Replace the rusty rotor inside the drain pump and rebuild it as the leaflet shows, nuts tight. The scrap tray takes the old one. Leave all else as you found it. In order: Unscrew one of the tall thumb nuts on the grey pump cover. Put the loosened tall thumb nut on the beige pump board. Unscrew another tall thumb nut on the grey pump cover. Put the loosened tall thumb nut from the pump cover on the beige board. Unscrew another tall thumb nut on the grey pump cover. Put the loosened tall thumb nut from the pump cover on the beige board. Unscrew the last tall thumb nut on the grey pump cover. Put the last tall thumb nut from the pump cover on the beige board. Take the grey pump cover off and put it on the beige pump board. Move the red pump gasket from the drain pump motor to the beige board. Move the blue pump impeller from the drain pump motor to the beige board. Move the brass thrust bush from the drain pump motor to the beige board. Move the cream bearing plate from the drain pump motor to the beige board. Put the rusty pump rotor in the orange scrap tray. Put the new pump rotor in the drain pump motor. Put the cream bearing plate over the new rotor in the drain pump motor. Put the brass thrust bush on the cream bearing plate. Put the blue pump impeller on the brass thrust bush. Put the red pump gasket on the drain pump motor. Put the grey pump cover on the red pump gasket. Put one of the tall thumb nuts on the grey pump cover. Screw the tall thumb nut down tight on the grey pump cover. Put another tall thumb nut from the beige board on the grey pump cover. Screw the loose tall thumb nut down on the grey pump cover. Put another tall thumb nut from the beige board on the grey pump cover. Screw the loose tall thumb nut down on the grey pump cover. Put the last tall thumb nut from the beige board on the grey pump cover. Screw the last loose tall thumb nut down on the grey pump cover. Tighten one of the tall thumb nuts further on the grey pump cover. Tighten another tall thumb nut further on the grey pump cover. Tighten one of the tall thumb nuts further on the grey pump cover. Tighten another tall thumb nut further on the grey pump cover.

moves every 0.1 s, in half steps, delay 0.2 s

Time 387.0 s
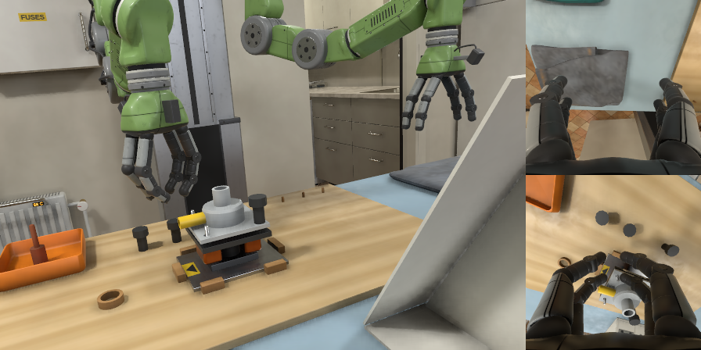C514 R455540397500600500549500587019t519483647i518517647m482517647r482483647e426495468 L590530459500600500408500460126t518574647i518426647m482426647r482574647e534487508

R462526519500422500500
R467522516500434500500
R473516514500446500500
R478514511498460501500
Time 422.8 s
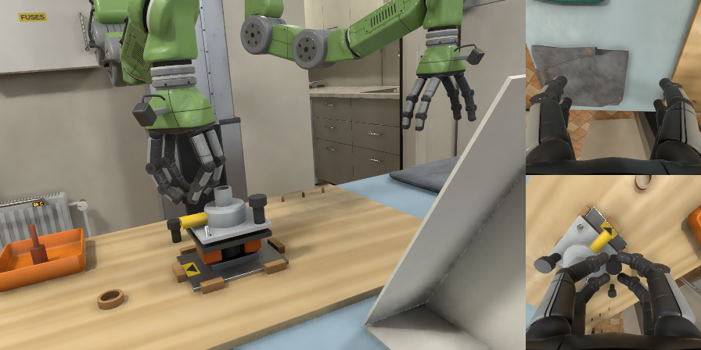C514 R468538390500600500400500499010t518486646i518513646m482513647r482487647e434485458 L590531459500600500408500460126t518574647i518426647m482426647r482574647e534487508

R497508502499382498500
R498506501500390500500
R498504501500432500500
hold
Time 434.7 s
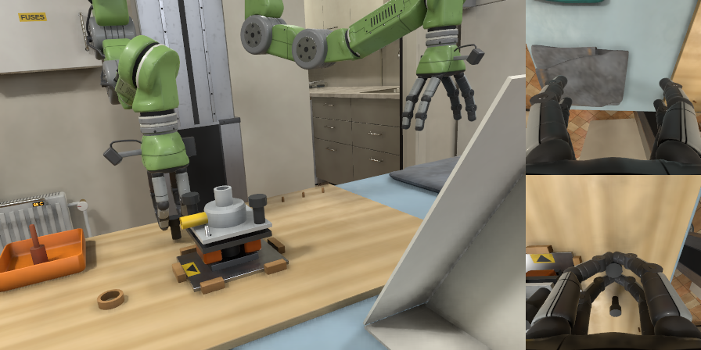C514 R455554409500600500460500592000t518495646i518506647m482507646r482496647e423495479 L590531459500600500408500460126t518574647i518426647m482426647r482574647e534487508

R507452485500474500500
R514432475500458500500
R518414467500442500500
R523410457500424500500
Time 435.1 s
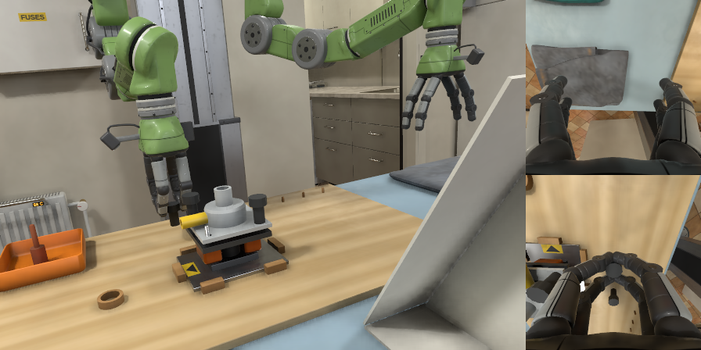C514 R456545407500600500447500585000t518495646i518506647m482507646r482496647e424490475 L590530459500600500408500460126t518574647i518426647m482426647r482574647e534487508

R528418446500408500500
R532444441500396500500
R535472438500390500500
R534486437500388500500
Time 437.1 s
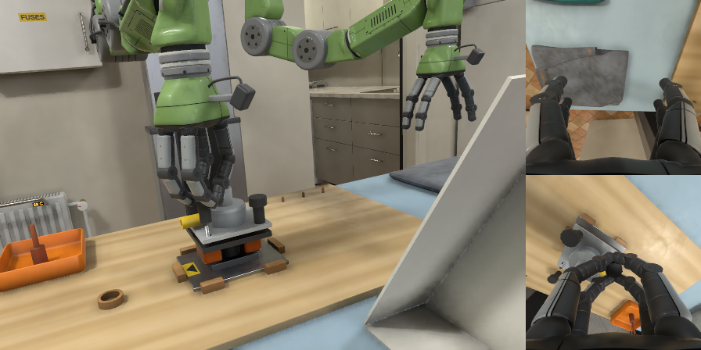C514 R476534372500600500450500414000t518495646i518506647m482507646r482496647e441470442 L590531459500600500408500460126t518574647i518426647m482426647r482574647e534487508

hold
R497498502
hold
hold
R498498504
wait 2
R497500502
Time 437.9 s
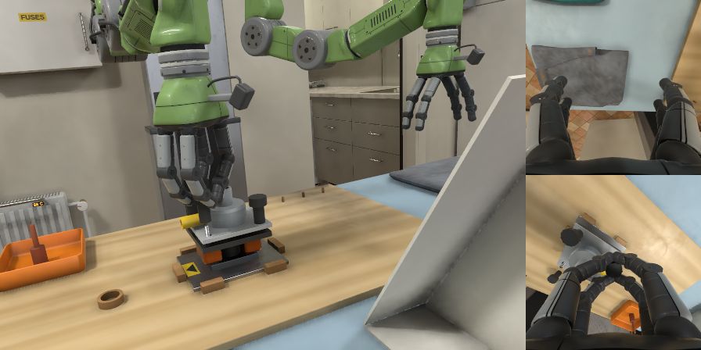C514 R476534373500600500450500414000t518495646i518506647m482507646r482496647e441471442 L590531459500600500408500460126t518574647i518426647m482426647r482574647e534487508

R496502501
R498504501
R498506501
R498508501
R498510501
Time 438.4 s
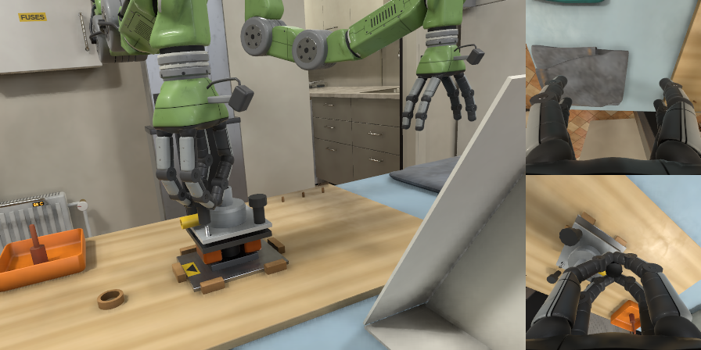C514 R476535372500600500450500414000t518495646i518506647m482507646r482496647e441471442 L590531459500600500408500460126t518574647i518426647m482426647r482574647e534487508

R497512502
R497512502
R497508502
R498506501
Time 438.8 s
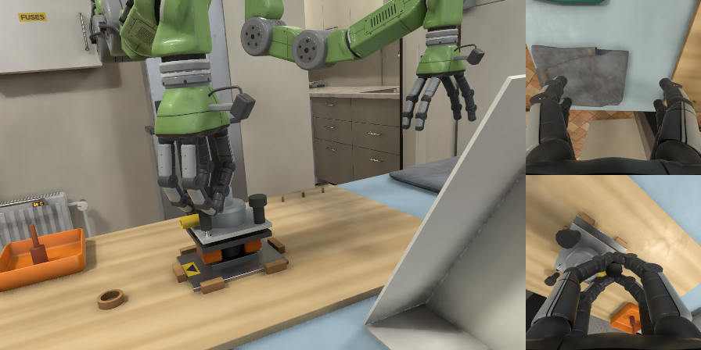C514 R476538372500600500450500414000t518495646i518506647m482507646r482496647e441472442 L590531459500600500408500460126t518574647i518426647m482426647r482574647e534487508

hold
hold
hold
R497498502500522500500t500517490i500474484m500475485r500526484
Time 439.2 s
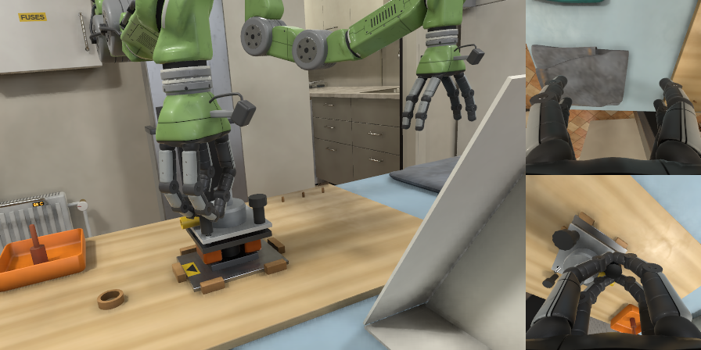C514 R476539372500600500450500414000t518494646i518505647m482507646r482496647e441473442 L590530459500600500408500460126t518574647i518426647m482426647r482574647e534487508

R498496504500548500500t500528481i500460469m500461471r500539469
R498498501500576500500t500531478i500457464m500457466r500543464
R498498501500600500500t500525484i500463473m500464475r500536473
R497496502500612500500t500526484m500463474r500536473
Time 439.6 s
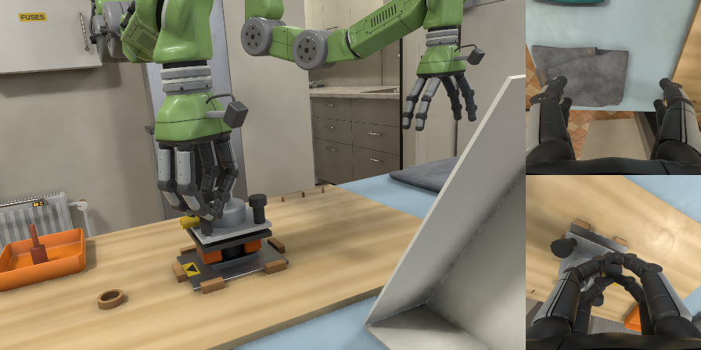C514 R476539372500600500423500436000t519495646i518505646m482506646r482497646e441474442 L591531459500600500408500460126t518574647i518426647m482426647r482574647e534487508

R497496502500614500500t500529480i500459467m500460469r500540467
R498498501498614501500t500531477i500456462m500456464r500543462
R498498501498616501500t500533476i500454460m500455462r500545460
R497496502499616498500
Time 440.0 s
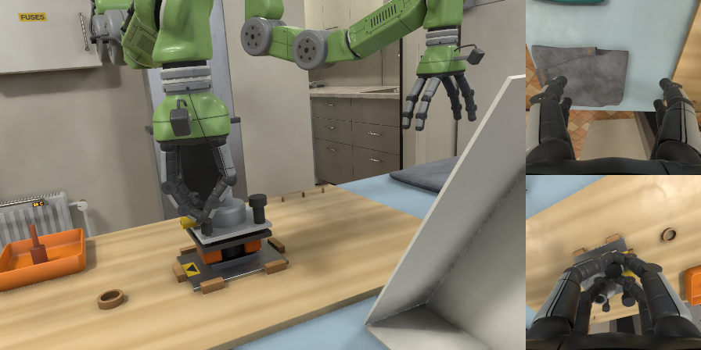C514 R476539372500600500401500516000t519496646i518505646m482506646r482497646e441478442 L591531459500600500408500460126t518574647i518426647m482426647r482574647e534487509

R497498502499614498500
R498498501500614500500r500544460
R498498501500614500500
R498498501500614500500
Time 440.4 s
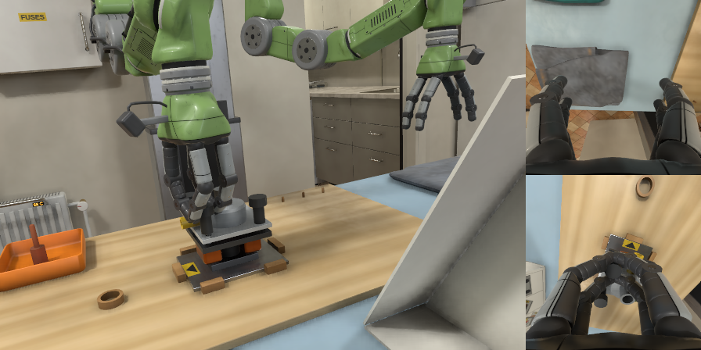C514 R475539373500600500458500591000t519496645i518505646m482506646r482497646e441482442 L590530459500600500408500460126t518574647i518426647m482426647r482574647e534487509

R498498501500614500500
R497498502500614500500
R497498502500614500500
R498498501500616500500
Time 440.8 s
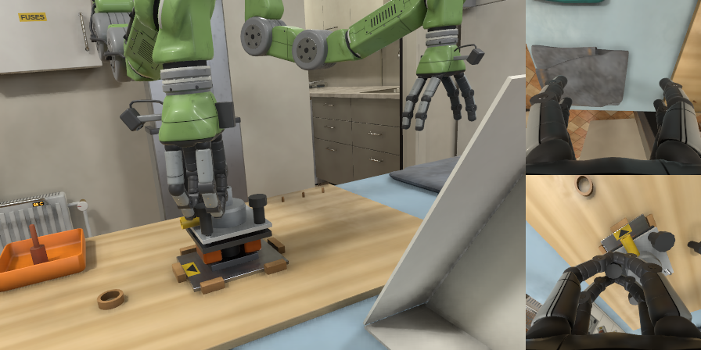C514 R475539373500600499532501595000t519496645i518505646m482506646r482497646e441485442 L590531459500600500408500460126t518574647i518426647m482426647r482574647e534487509

R498498501500614500500
R497498502500614500500
R497498502500616500500
R498498501499614498500
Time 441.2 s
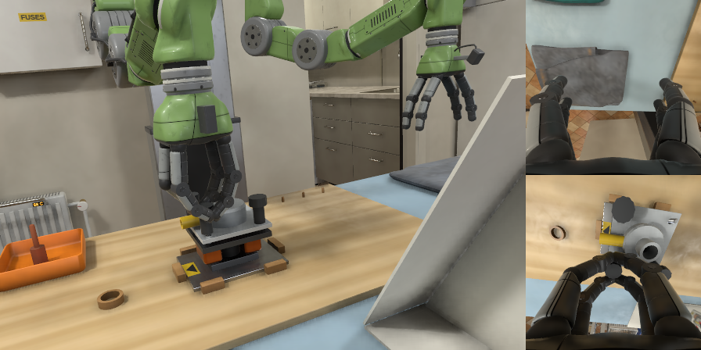C514 R475539373499600500597501525000t519496645i518505646m482506646r482497646e442488441 L590531459500600500408500460126t518574647i518426647m482426647r482574647e534487509

R498498501499614498500
R497496502500614500500
R497496502500614500500
R498498501500614500500
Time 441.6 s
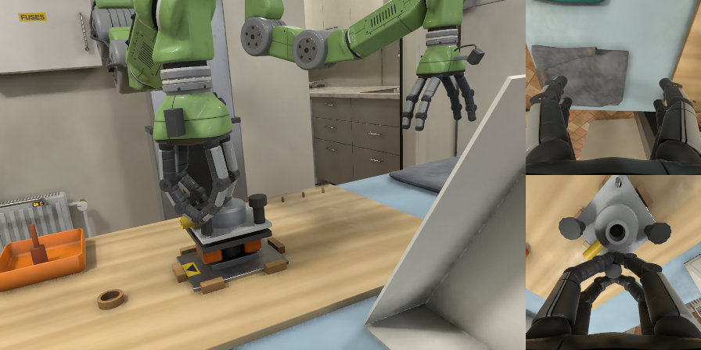C514 R476539373499600500587501451000t519496645i518505646m482506646r482497646e442490441 L590530459500600500408500460126t518574647i518426647m482426647r482574647e534487509

R498498501499616498500
R497498502499614498500
R497498502500606500500
R497498502500566500500
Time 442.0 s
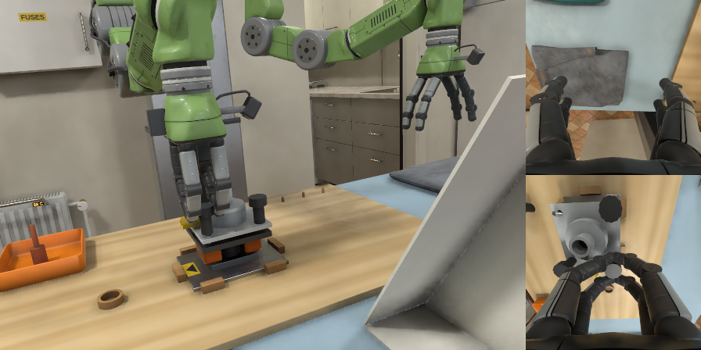C514 R476539373500600500519500402000t519496645i518505646m482506646r482497646e442492441 L590530459500600500408500460126t518574647i518426647m482426647r482574647e534487509

R497498502500524500500
Rt499530478i500456463m500457465r500542463
Rt499525484i500462472m500463474r500536473
R497498502500498500500t499523486i500465476m500466477r500534476
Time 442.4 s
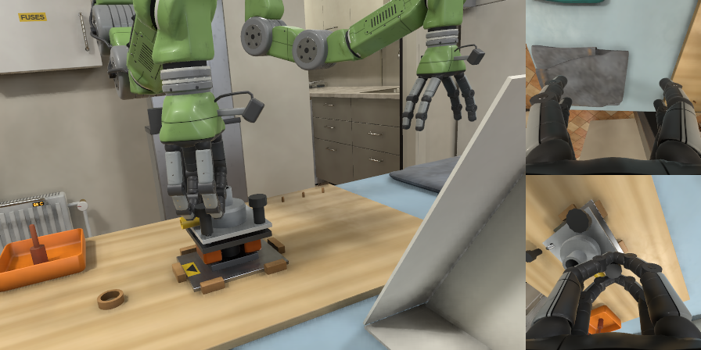C514 R476539373500600500489500401000t519496645i518505646m482506646r482497646e442492441 L591531459500600500408500460126t518574647i518426647m482426647r482574647e534487509

R498498501500492500500t500517490i500474483m500474484r500525483
R500496503500478500500t500503497i500492495m500492495r500506495
R498492504499440498500t500493501i500507500m500505500r500492500
R497490502500402500500t500492501i500508501m500507501r500491501
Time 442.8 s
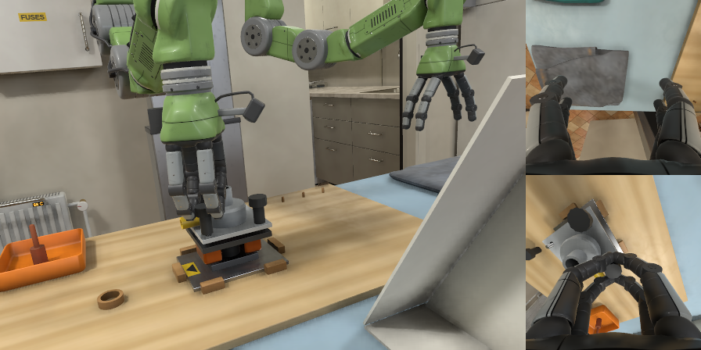C514 R476539373500600500497500400000t519495646i518505646m482506646r482496646e442492441 L590531459500600500408500460126t518574647i518426647m482426647r482574647e534487509

R497488502500386500500i500507501
R500488503500384500500i500505501
R500494503500384500500i500502500r500498500
R498498501500384500500
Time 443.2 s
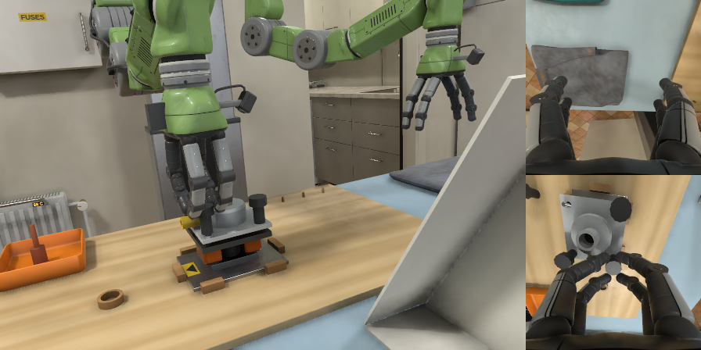C514 R476537373500600500570500429009t519487647i518512647m482512647r482488647e442490441 L590530459500600500408500460126t518574647i518426647m482426647r482574647e534487509

R496500501500384500500
R497500502501384502500
R498498501500382500500
R500498503500382500500
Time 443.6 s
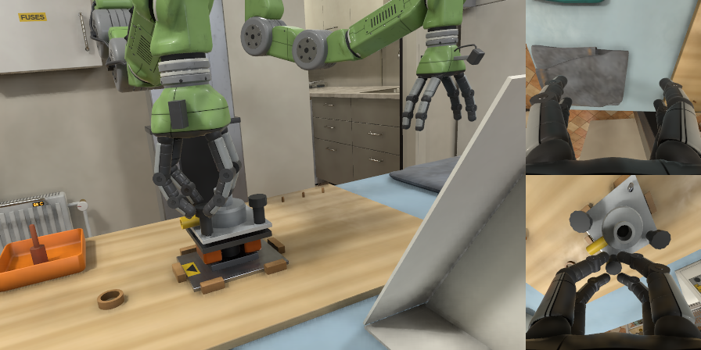C514 R475537373500600500598500520010t519487647i518513647m482513647r482487646e442488441 L590531459500600500408500460126t518574647i518426647m482426647r482574647e534487508

R498498504500384500500
R498498501500384500500
R498498501500384500500
R498498501500384500500
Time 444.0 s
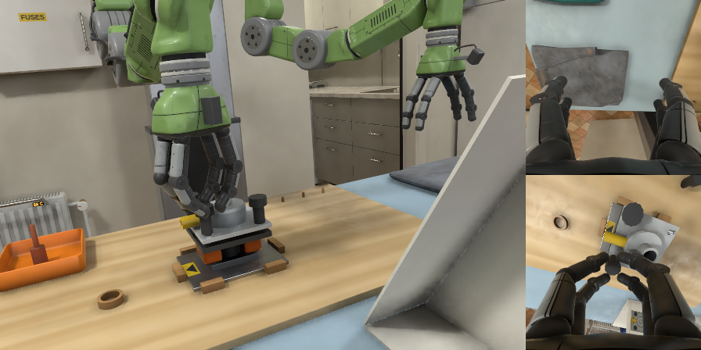C514 R475537373500600500555500583010t519487647i518513647m482513647r482487646e442486441 L590531459500600500408500460126t518574647i518426647m482426647r482574647e534487508

R497498502500382500500
R497498502499382498500
R498498501499384498500
R498498501500384500500
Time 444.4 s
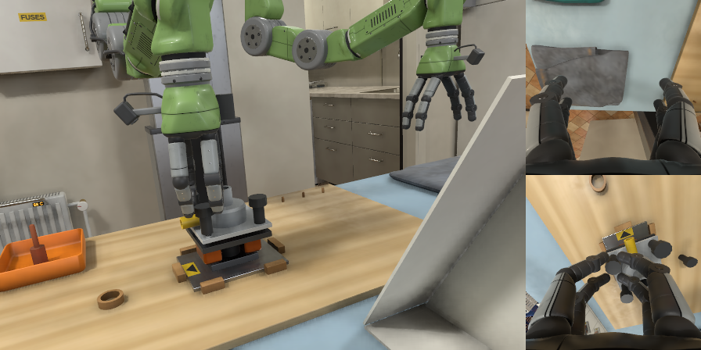C514 R475537373500600500469500595010t519487647i518513647m482513647r482487646e441483442 L590531459500600500408500460126t518574647i518426647m482426647r482574647e534487508

R498498501500384500500
R497500502500384500500
R497498502500382500500
R498498501499382498500
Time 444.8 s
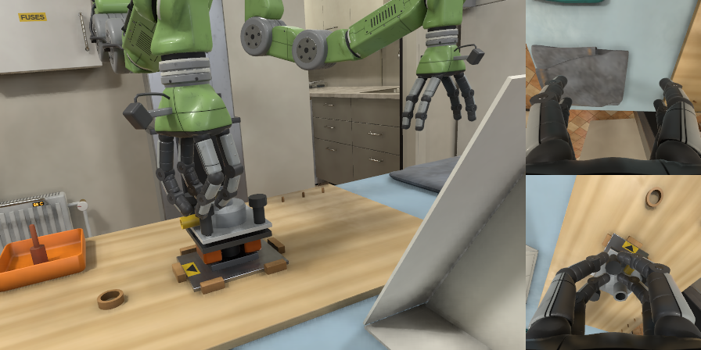C514 R475537372500600500407500537010t519487647i518513647m482513647r482487646e441480442 L590531459500600500408500460126t518574647i518426647m482426647r482574647e534487508

R500504503499384498500
R497508502500384500500
R497508502500384500500
R498506501500390500500
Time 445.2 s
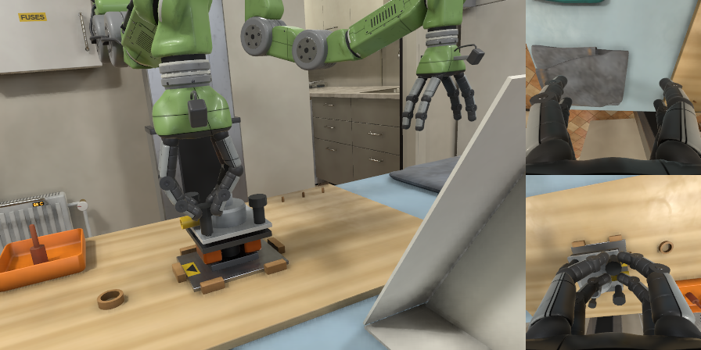C514 R476538372500600500419500441010t519487647i518513647m482513647r482487646e441477442 L590530459500600500408500460126t518574647i518426647m482426647r482574647e534487508

R498506504500432500500
hold
hold
R498498501500500500500
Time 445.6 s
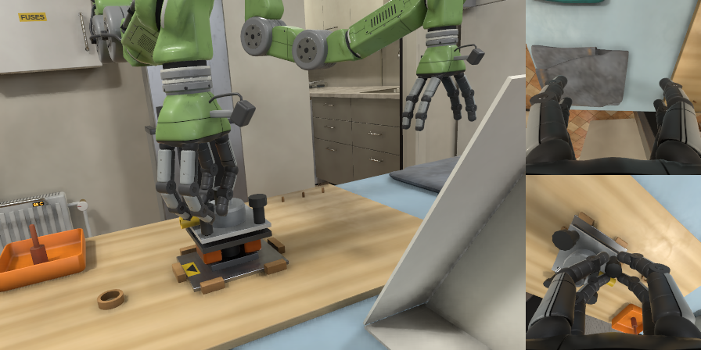C514 R476539373500600500450500414010t519487647i518513647m482513647r482487646e441476442 L590531459500600500408500460126t518574647i518426647m482426647r482574647e534487508

R498498501
hold
Rt500503500i500497500m500497500r500502500
Rt500505500i500495500m500495500r500504500
Rt500505500i500495500m500495500
Rt500505500i500495500m500494500r500505500
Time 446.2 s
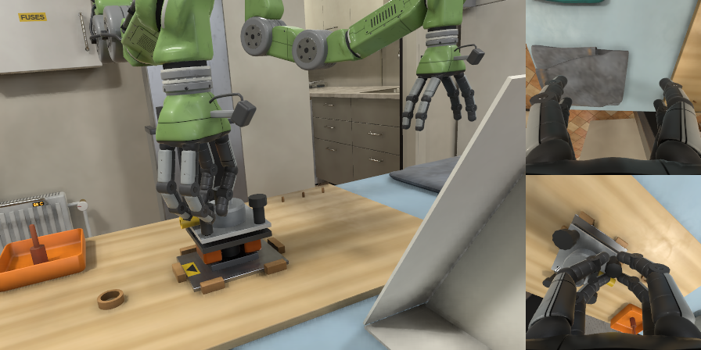C514 R476539373500600501450500414006t519489647i518511647m482511647r482488646e441475442 L590531459500600500408500460126t518574647i518426647m482426647r482574647e534487508

R498498501499504498500t500505500i500495500m500495500r500505500
R498498501499522498500i500495500r500505500
R497500502500544500500t500507497i500490495m500490495r500509496
R497500502500576500500t500517491i500475486m500475486r500524487
